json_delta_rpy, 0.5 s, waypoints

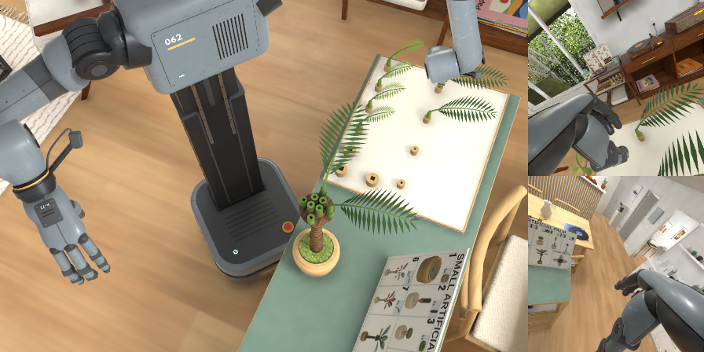R 424 -361 556, 0 0 -100, 100 0 0, 96, tips 17 -13 122, 29 106 123, 6 107 125, -18 107 121. L 211 608 174, 1 14 -99, 83 -56 -7, 29, tips 17 -24 123, 26 -69 124, 6 -69 124, -13 -40 67. Base. Camera 867 -143 1417, -43 12 -89, 42 90 -8

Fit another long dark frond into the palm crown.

{"right": {"position": {"x": 0.1, "y": -0.1, "z": 0.0}, "thumb": {"thumb_x": -0.1, "thumb_y": 0.1, "thumb_z": 0.0}}, "left": {"position": {"x": -51.5, "y": 44.0, "z": -62.0}, "rotation": {"roll": -2.6, "pitch": -0.8, "yaw": -21.3}, "thumb": {"thumb_x": 0.1, "thumb_y": 0.1, "thumb_z": 0.0}, "index": {"index_x": -0.1, "index_y": 0.0, "index_z": 0.0}, "middle": {"middle_x": 0.0, "middle_y": 0.7, "middle_z": -0.2}, "ring": {"ring_x": -0.2, "ring_y": -0.1, "ring_z": -0.5}}}
